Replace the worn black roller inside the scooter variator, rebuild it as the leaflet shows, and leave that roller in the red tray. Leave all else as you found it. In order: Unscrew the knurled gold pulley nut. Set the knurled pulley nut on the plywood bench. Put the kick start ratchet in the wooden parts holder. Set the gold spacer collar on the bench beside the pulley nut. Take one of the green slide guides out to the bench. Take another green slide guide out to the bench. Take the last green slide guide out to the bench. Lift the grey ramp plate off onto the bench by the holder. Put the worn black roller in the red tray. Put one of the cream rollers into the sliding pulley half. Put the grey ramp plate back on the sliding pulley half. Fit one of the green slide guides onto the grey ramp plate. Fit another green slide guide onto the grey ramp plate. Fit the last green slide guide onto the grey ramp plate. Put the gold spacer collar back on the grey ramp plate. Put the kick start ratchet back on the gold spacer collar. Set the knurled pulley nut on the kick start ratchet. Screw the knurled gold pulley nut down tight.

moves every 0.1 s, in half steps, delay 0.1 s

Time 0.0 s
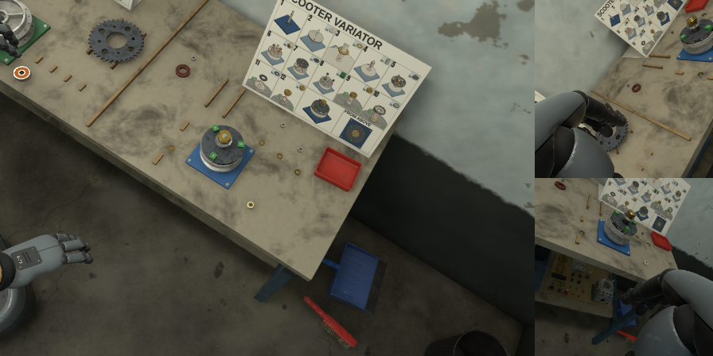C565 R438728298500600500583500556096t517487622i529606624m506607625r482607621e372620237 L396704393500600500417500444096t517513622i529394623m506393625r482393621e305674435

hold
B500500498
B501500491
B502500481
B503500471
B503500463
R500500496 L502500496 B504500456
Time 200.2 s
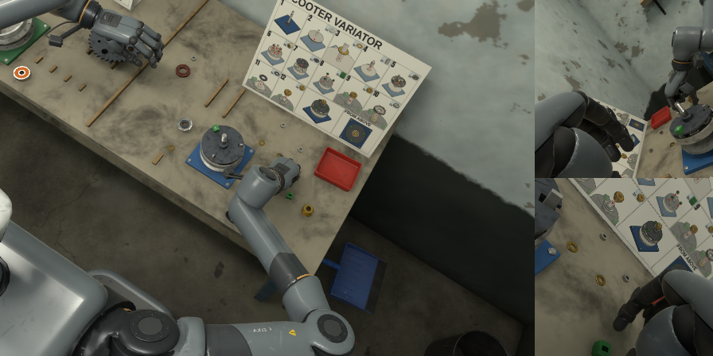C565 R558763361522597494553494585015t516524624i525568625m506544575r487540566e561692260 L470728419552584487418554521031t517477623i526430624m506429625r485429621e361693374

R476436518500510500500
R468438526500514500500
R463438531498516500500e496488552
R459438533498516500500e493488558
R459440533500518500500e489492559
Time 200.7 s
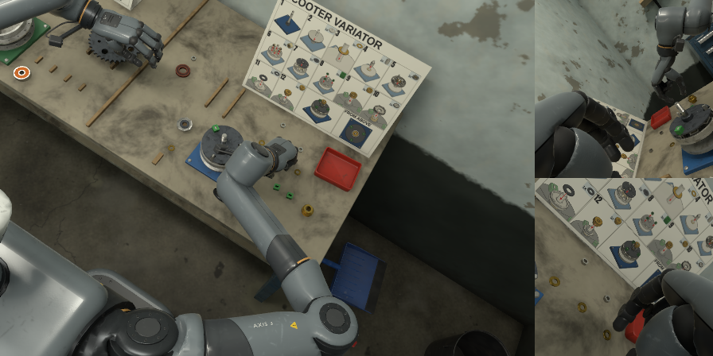C565 R552747366521597492561494579015t516524624i525568625m506544575r487540566e561688267 L470728419552584487418554521031t517477623i526430624m506429625r485429621e361693374

R457452533500522500500e483498567
R451462536500524500500
R445478538498528500500
R443488540498532498500
R443492540500532498500
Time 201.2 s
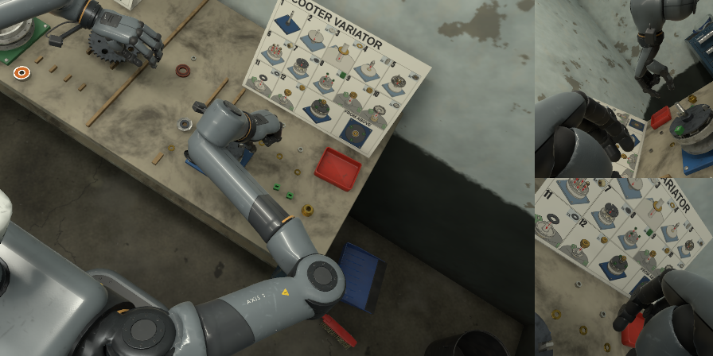C565 R539735375518597487577494564015t516524624i525568625m506544575r487540566e556688286 L470728419552584487418554521031t517477623i526430624m506429625r485429621e361693374

R441494537500532500500
R441496537500534500500e442498578
R443496538500532500500e442476574
R445510536500526500500e445470564
R450526528500522500500e448474552
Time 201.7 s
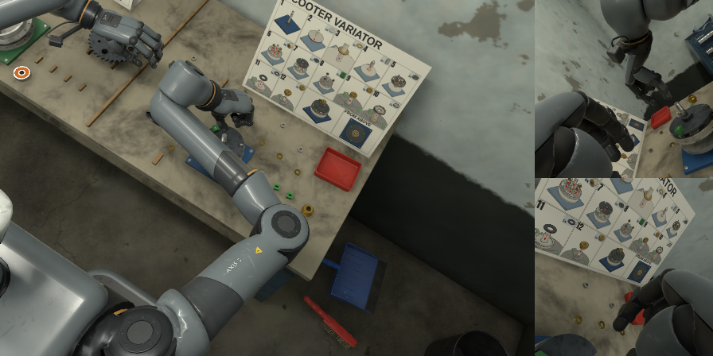C565 R523734386514597482593494537015t516524624i525568625m506544575r487540566e541689307 L470728419552584487418554521031t517477623i526430624m506429625r485429621e361693374

R467542517500514500500e463484533
R483546509e479490516
R496542502502500500500e491496507
R500530500502500500500e498496502
R500516498e500500502
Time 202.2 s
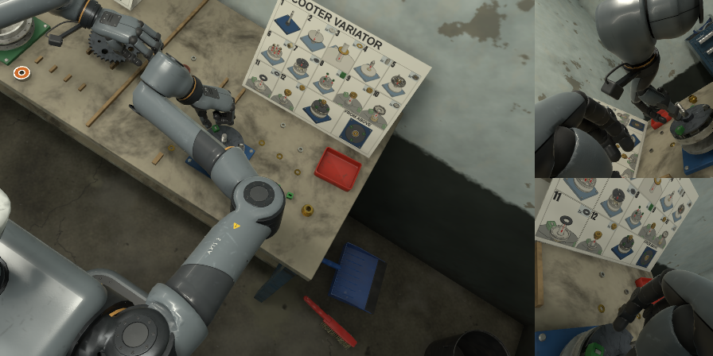C565 R515744390512597480596494527015t516524624i525568625m506544575r487540566e532684315 L470728419552584487418554521031t517477623i526430624m506429625r485429621e361692374

hold
hold
hold
hold
R500502500
R500504500
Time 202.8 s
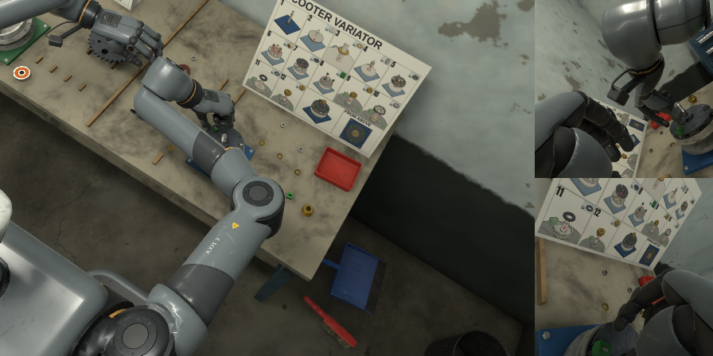C565 R515746390512597481596494527015t516524624i525568625m506544575r487540566e532684316 L470728419552584487418554521031t517477623i526430624m506429625r485429621e361693374

R500506500
R500508500
R500508500
R500510498
R500510498
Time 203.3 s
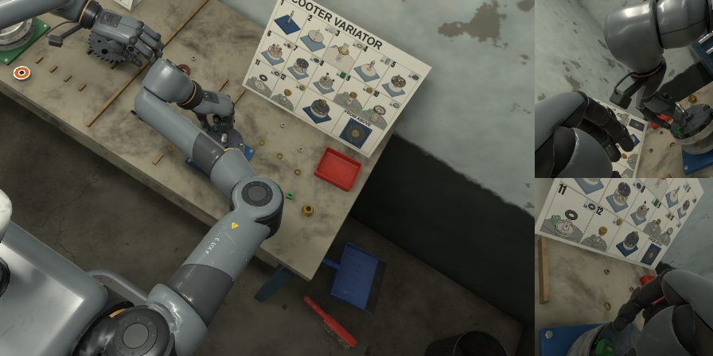C565 R515747390512597481596494527015t516524624i525568625m506544575r487540566e531685316 L470728419552584487418554521031t517477623i526430624m506429625r485429621e361693374

R500508500
R500506500
hold
hold
hold
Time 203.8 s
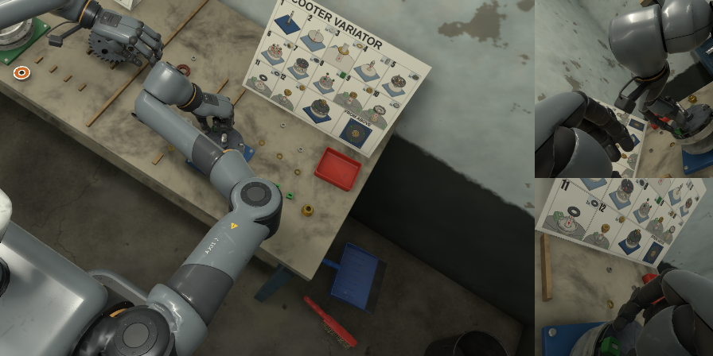C565 R515749390512597481596494527015t516524624i525568625m506544575r487540566e531686316 L470728419552584487418554521031t517477623i526430624m506429625r485429621e361693374

R500502500
hold
R500502500
hold
hold
Rt501505500i500497500
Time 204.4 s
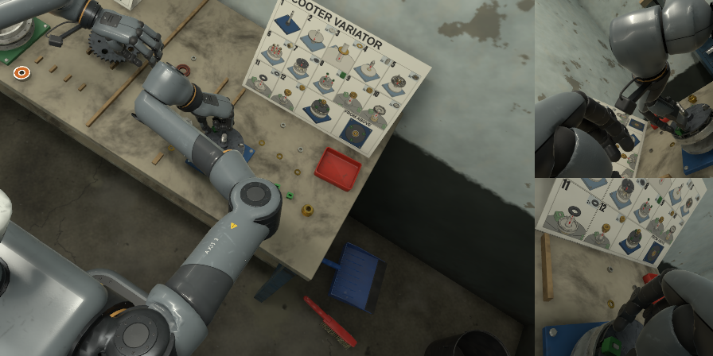C565 R515750390512597481596494527015t516524624i525568625m506544575r487540566e531687316 L470728419552584487418554521031t517477623i526430624m506429625r485429621e361693374

Rt500505500
Rt500505500i500496500
Rt500504500i500496500
Rt500504500i500496500
Rt500504500i500496500
Rt500499500i500496500
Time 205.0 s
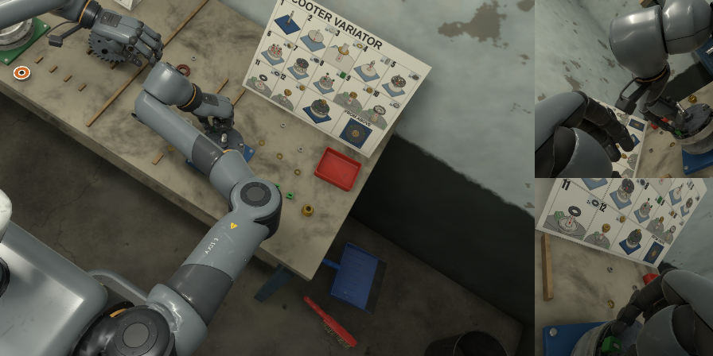C565 R515750390512597481596494527006t517530624i525563625m506544575r487540566e531687316 L470728419552584487418554521031t517477623i526430624m506429625r485429621e361693374

Rt500499500i499496500
Ri499496500
Ri499496500
Rt501504499i500498499
Rt501509498i500495498m500500498r500500498
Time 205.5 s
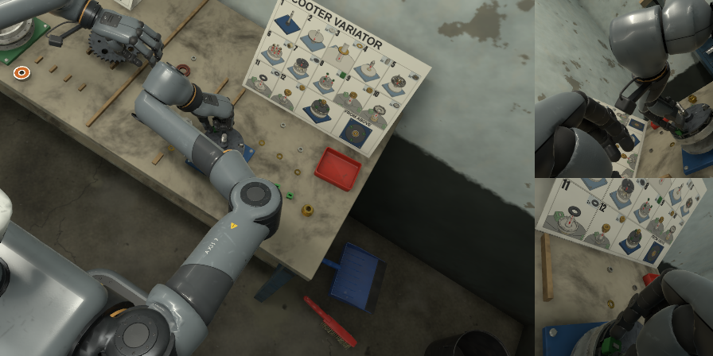C565 R515750390512597481596494527005t516530624i524558625m506544575r487540566e531687316 L470728419552584487418554521031t517477623i526430624m506429625r485429621e361693374

Rt501511497i499493497m500500497r500500497
hold
Ri499492497m500500497r500500497
Rm500500497r500500497
Rm500500497
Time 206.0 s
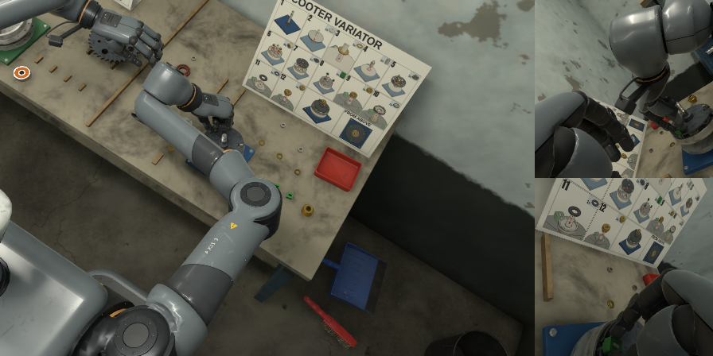C565 R515750390512597481596494527002t516532623i524558625m506544571r487540563e531687316 L470728419552584487418554521031t517477623i526430624m506429625r485429621e361693374

Rt502509498m500500497r500500497
R500498500
R500496500m500500497r500501497
R500494500
R500492500m500500497
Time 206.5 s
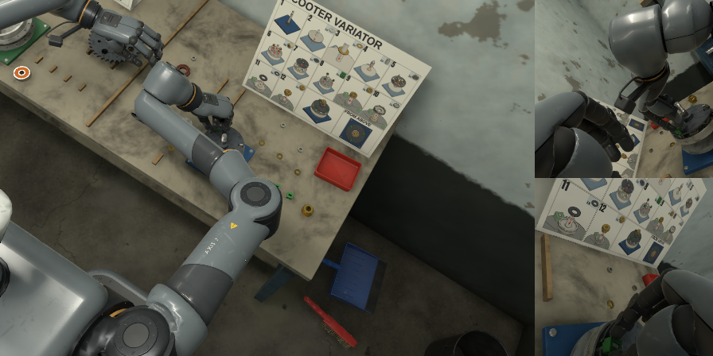C565 R515749390512597481596494527002t516532623i524558625m506544567r487541558e531686316 L470728419552584487418554521031t517477623i526430624m506429625r485429621e361693374

R500492498r500501499
R500492498
R500490500m500501499r500501499
R500490500
R500492500
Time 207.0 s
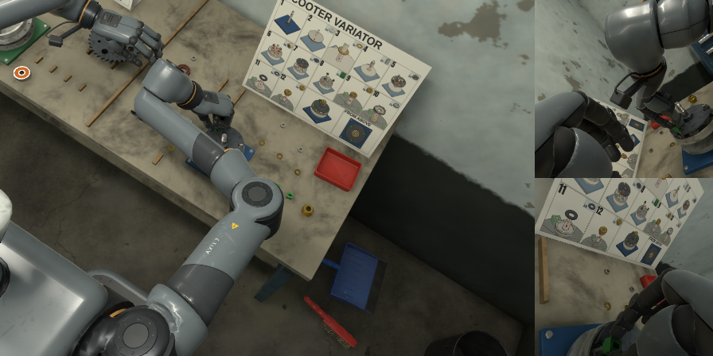C565 R515747390512597481596494527002t516532623i524558624m506545564r487542557e531686316 L470728419552584487418554521031t517477623i526430624m506429625r485429621e361693374

R500492500
R500492500
R500492500
R500492500
R500494500
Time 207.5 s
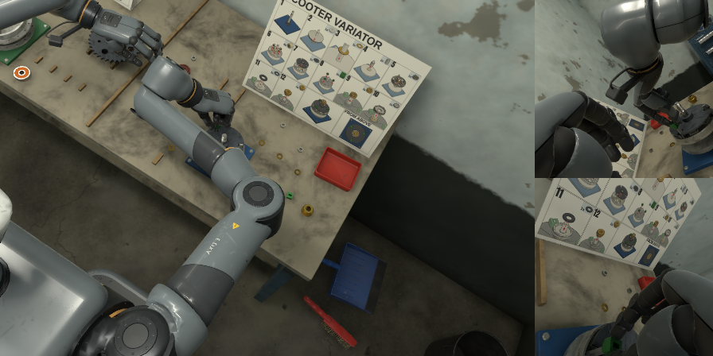C565 R515745390512597481596494527002t516532623i524558624m506545564r486542557e532685316 L470728419552584487418554521031t517477623i526430624m506429625r485429621e361693374

R500496498
R500496498
hold
hold
hold
R500490500500498500500t503509498r500501500e502484502
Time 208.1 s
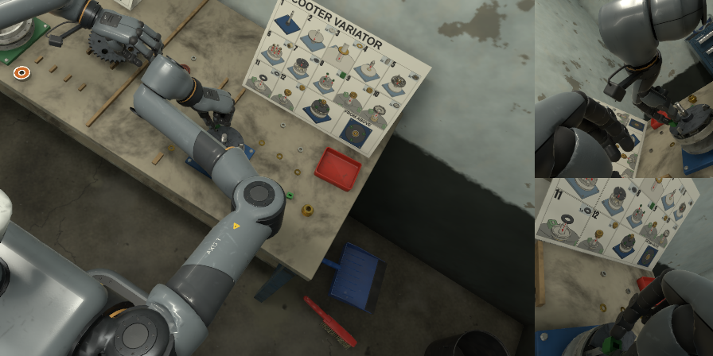C565 R515744390512597481596494527002t516532623i524558624m506545564r486542557e532684315 L470728419552584487418554521031t517477623i526430624m506429625r485429621e361693374

R500476500500496500500e504472502
R502462500500496500500e508470497
R506458496500492500500
R523466488500484500500
R540478477500476500500
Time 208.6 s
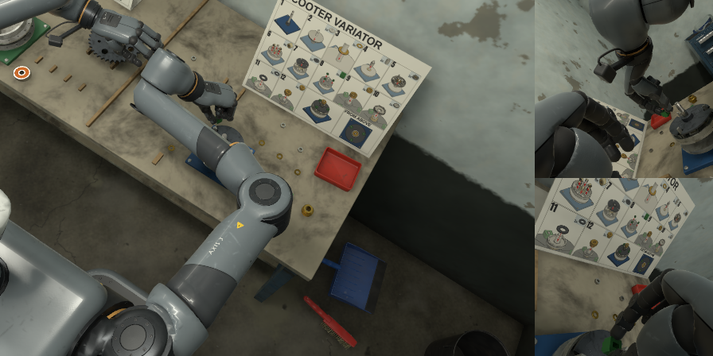C565 R516736390513597481594494532002t516532624i524558625m506545564r486543557e534678315 L470728419552584487418554521031t517477623i526430624m506429625r485429621e361693374

R551490470500472500500
R557496466500470500500
R557498464500470500500e557480434
R555500466500472500500
R551510468500472502500
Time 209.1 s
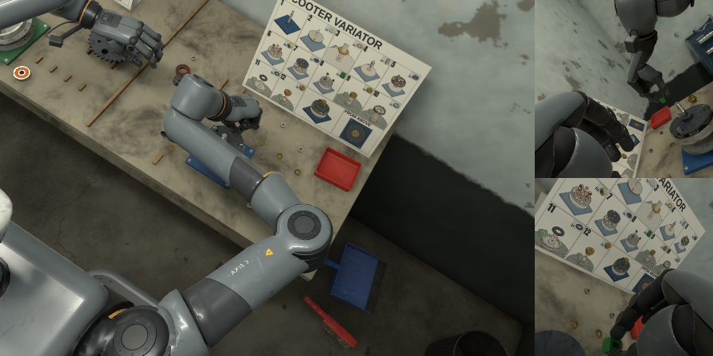C565 R530734382518597486582493556002t516532624i524558625m506545564r486543557e549674300 L470728419552584487418554521031t517477623i526430624m506429625r485429621e361693374

R547520468500470502500
R543528465500470500500
R539532463500472500500
R537534465500472500500
R535536467500472500500e519496439
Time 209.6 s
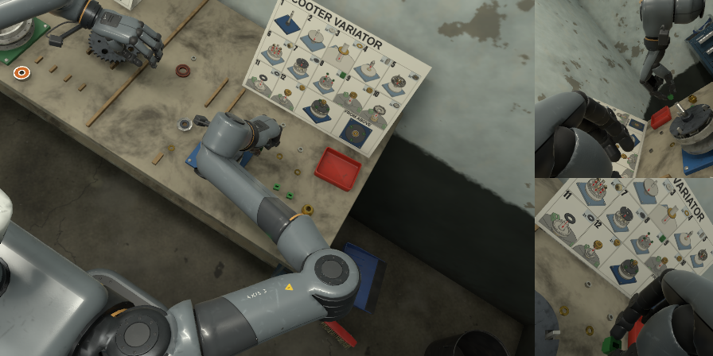C565 R542741373521597491564494577002t516532624i524558625m506545564r486543557e559673282 L470728419552584487418554521031t517477623i526430624m506429625r485429621e361693374

R530544472500480500500
R524554478500488500500
R517566485
R513572493
R506566498
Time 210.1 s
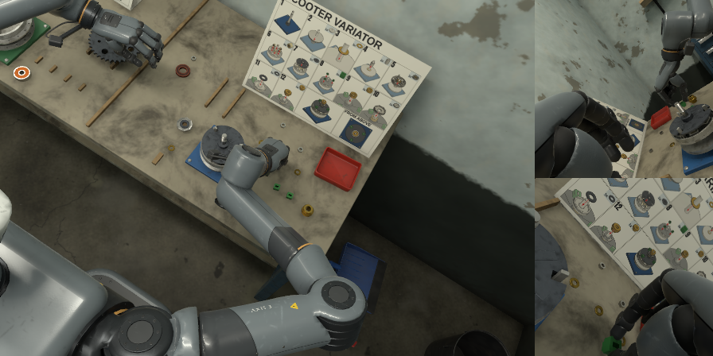C565 R549755367522597493553494585002t516532623i524558625m506545564r486543557e562676271 L470728419552584487418554521031t517477623i526430624m506429625r485429621e361693374

R502556498e495524510
R500542498
R500530500
hold
R500504500
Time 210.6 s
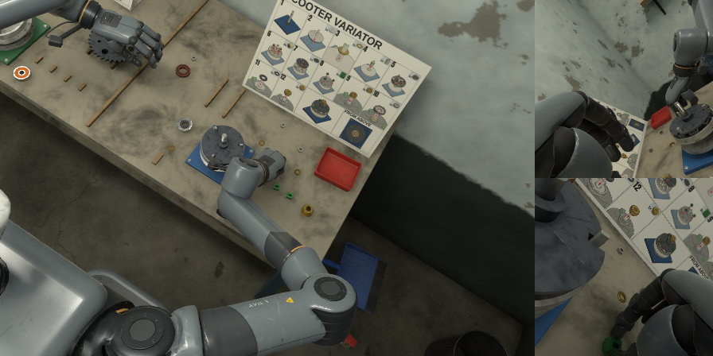C565 R550767367522597493553494584002t516532623i524558625m506545564r486543557e560683274 L470728419552584487418554521031t517477623i526430624m506429625r485429621e361692374

hold
hold
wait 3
R500502498
hold
hold
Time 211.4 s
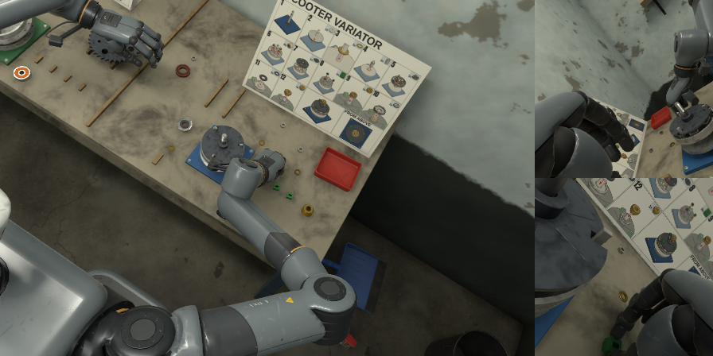C565 R550768366522597494553494584002t516532623i524558625m506545564r486543557e560684273 L470728419552584487418554521031t517477623i526430624m506429625r485429621e361692374

R500502500
hold
R500502500
R500502500
R498504498
hold
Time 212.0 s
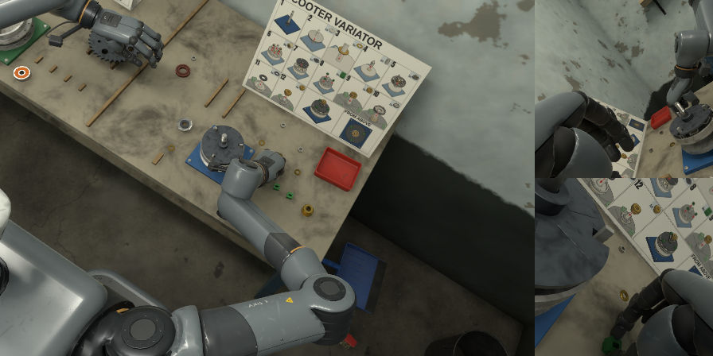C565 R550768367522597494553494584002t516532623i524558625m506545564r486543557e560684274 L470728419552584487418554521031t517477623i526430624m506429625r485429621e361692374

R500502500
hold
R500502500
R500500500
hold
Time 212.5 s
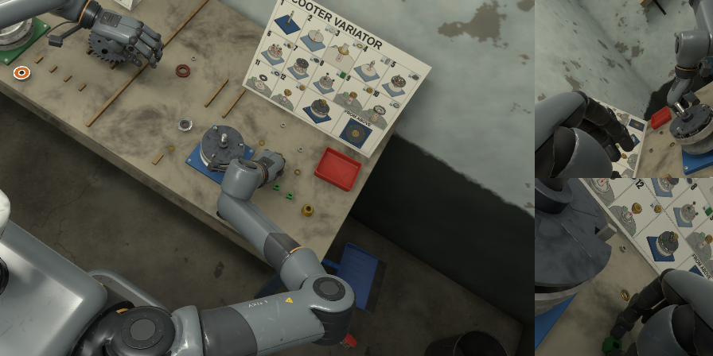C565 R550769366522597494553494584002t516533623i524558625m506545564r486543557e560684274 L470728419552584487418554521031t517477623i526430624m506429625r485429621e361692374

hold
hold
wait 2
Rt502505499i500495499
Rt500501500i500499500
Rt500499500i500501500
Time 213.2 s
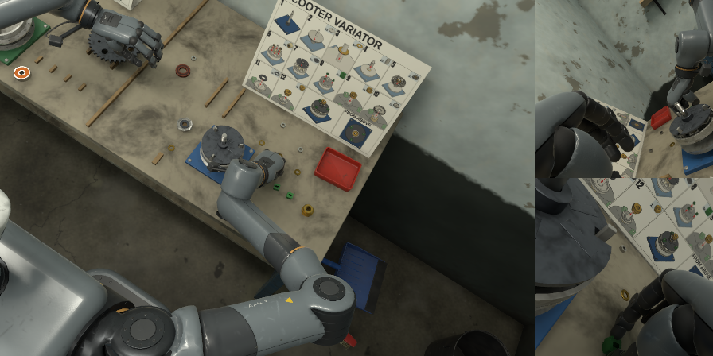C565 R550769366522597494553494584003t516532624i524558625m506545564r486543557e560684274 L470728419552584487418554521031t517477623i526430624m506429625r485429621e361692374

Rt500498500i500501500
Rt500498500i500502500
Rt500497500i500503500
Rt501493500i501508500m500499504r500499503
Rt501495500m500499507r500499505
Rm500498507r500499505
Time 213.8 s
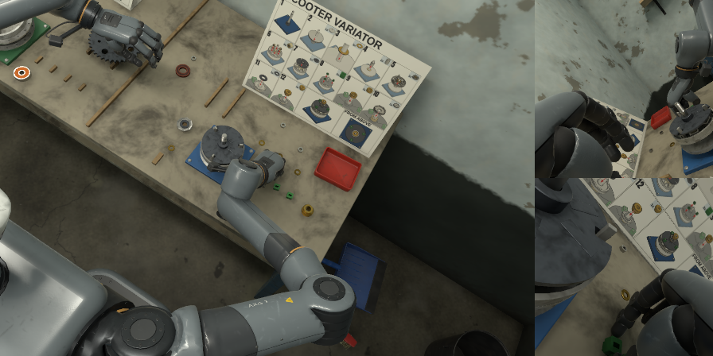C565 R550769366522597494553494584009t516528624i525562625m506545564r486543557e560684274 L470728419552584487418554521031t517477623i526430624m506429625r485429621e361692374

Rm500500506r500499505
Ri500501500m500500505r500499505
Rr500499504
Rr500499503
hold
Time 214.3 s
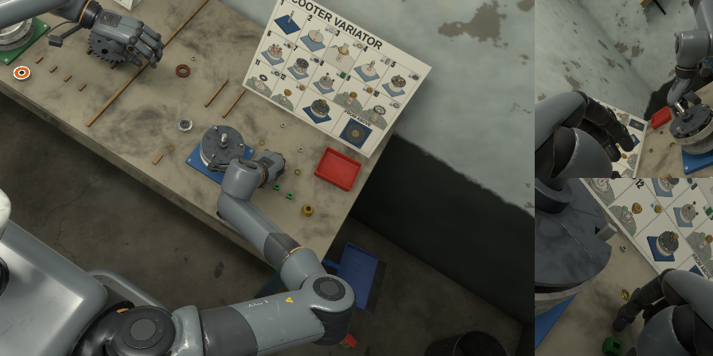C565 R550769366522597494553494584014t517525624i525568625m506543574r487541565e560684274 L470728419552584487418554521031t517477623i526430624m506429625r485429621e361692374

hold
R500488498
R500476498
R500460500
R498450500500498502500
R494440500502496506500
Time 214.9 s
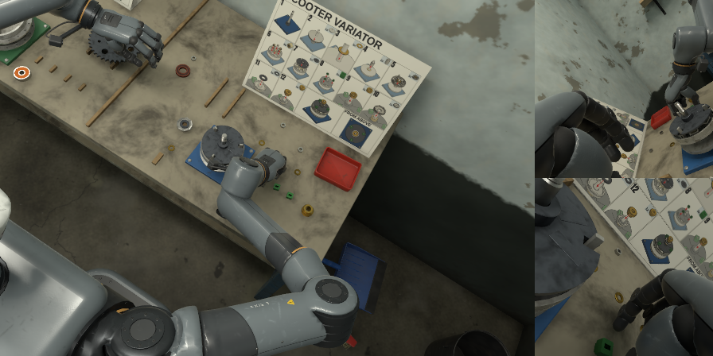C565 R550764366522597494553494584015t517524624i525568625m506543575r487540567e561682272 L470728419552584487418554521031t517477623i526430624m506429625r485429621e361692374

R492436499503494512500
R488434501504490520500e509454469
R486436501506488525500
R482438503504488522500
R475444506503486518500
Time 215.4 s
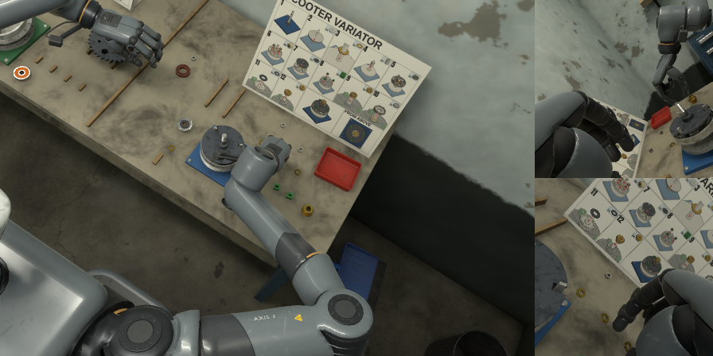C565 R547747367509600498547497588015t517524624i525568625m506543575r487540567e563672265 L470728419552584487418554521031t517477623i526430624m506429625r485429621e361692374

R467452513503486510500
R465464515502488504500
R469474514500490502500
R477482508498494500500
hold
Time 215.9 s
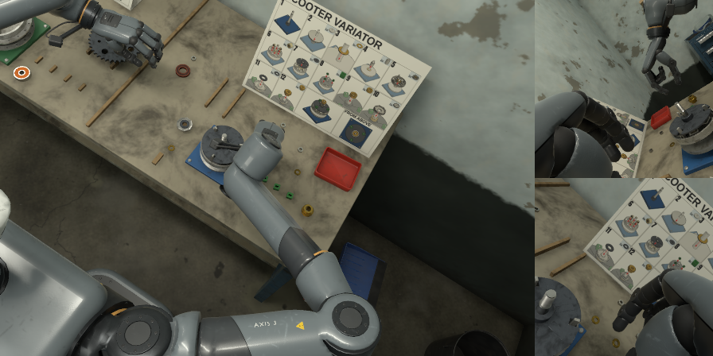C565 R538736369500600500537500593015t517524624i525568625m506543575r487540567e562667264 L470728419552584487418554521031t517477623i526430624m506429625r485429621e361692374

R496498500500498500500
R500500500
hold
hold
Rt500496500i501506501m500500504
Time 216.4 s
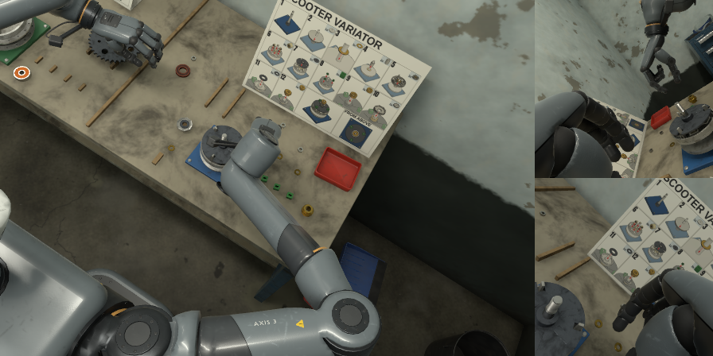C565 R537734370500600500535500594015t517524624i525568625m506543575r487540567e562666265 L470728419552584487418554521031t517477623i526430624m506429625r485429621e361692374

Rt500485502i502518503m500506523
Rt500472500i503530500m500529543
Rt500468498i503529497m500552543
Rt500476497i502520496m500555526
Ri501510497m500535507
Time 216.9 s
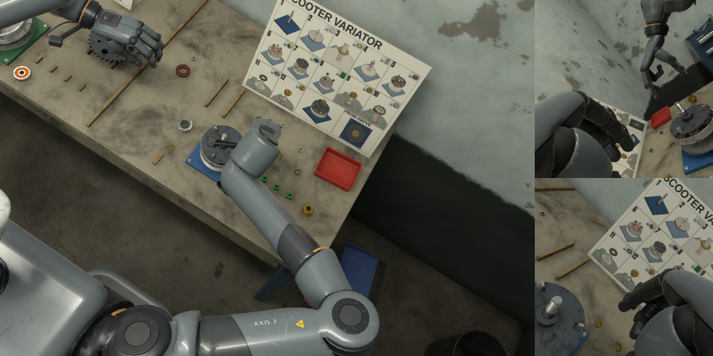C565 R537734370500600500535500594078t516495624i528600625m506579622r487540567e562666265 L470728419552584487418554521031t517477623i526430624m506429625r485429621e361692374

Rm500518500
hold
Rt500506502i500499500m500498500
R494500502t500514502i500495500m500489500
R487500507t500518502i499491500m500488500
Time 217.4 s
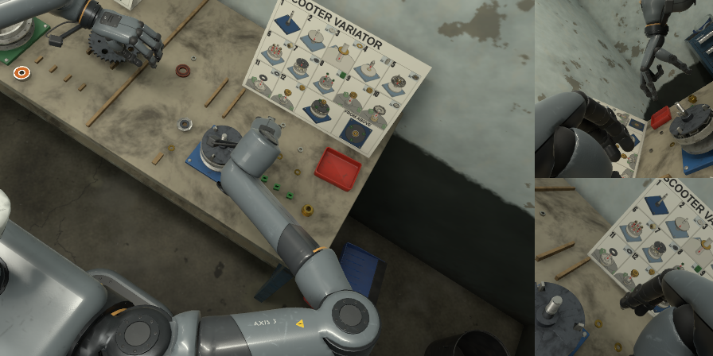C565 R537734370500600500535500594095t517490623i528600625m506604625r487540567e562666265 L470728419552584487418554521031t517477623i526430624m506429625r485429621e361692374

R477500514i499491499m500488500
R468500520t500510500i499491499m500488500e496500530
R462500523t500511500i499490500m500488500
R456500527t500511500i499488500m500488500
R452500526t500499500i499493500m500494500
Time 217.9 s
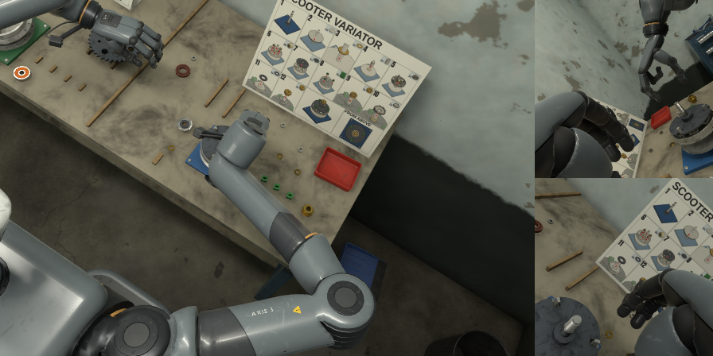C565 R529735375500600500535500594056t517511624i527585625m506584625r487540567e561667271 L470728419552584487418554521031t517477623i526430624m506429625r485429621e361692374

R454502524t500502500i500499500m500499500r500500499
R466508519t500498500i500499500m500499500r500500501
R479518514t500502500i500495500m500496500r500500501
R489522507t500503500r500500501
R498520502t500504500
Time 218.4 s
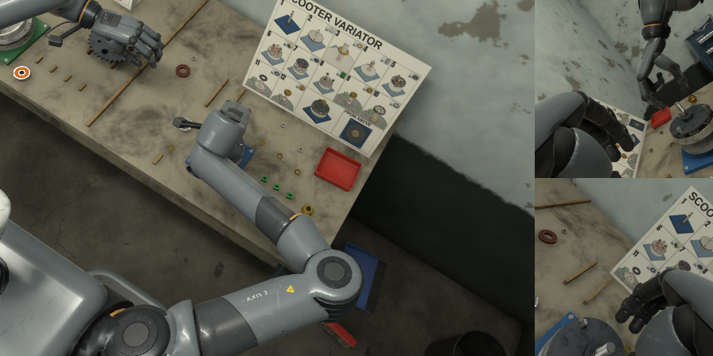C565 R520737380500600500535500594048t517513624i526578625m506578625r487540567e559671281 L470728419552584487418554521031t517477623i526430624m506429625r485429621e361692374

R502512498t500504499r500500499
R500506498t500501500
Rt500501500
hold
hold
R500502500
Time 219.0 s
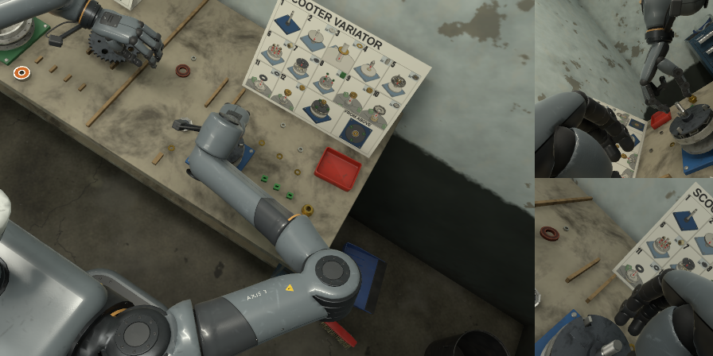C565 R520740380500600500535500594042t517517624i526576625m506576625r487540567e559673281 L470728419552584487418554521031t517477623i526430624m506429625r485429621e361692374

R500506500
R500510500
R500510500
R500512500
R500512500e500500504
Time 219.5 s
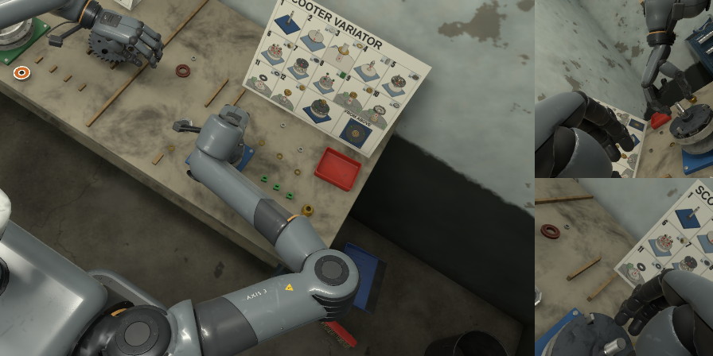C565 R520742380500600500535500594042t517517624i526576625m506576625r487540567e559674282 L470728419552584487418554521031t517477623i526430624m506429625r485429621e361692374

R500512500
R500510500
R500512500
R500512500
R500510500500502500500
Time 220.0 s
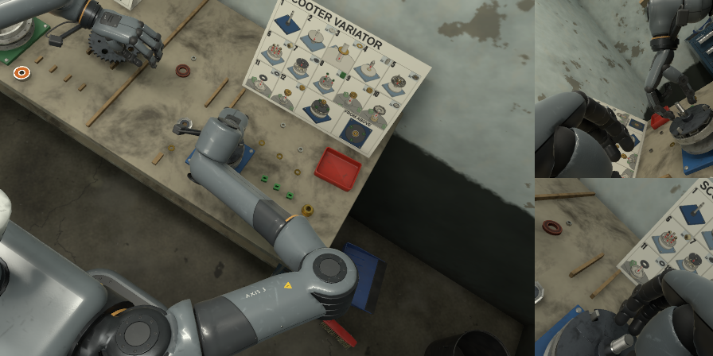C565 R520745381500600500535500594042t517517624i526576625m506576625r487540567e558675282 L470728419552584487418554521031t517477623i526430624m506429625r485429621e361693374

R500510500
R500510500
R500510500
R500510500
R500510500
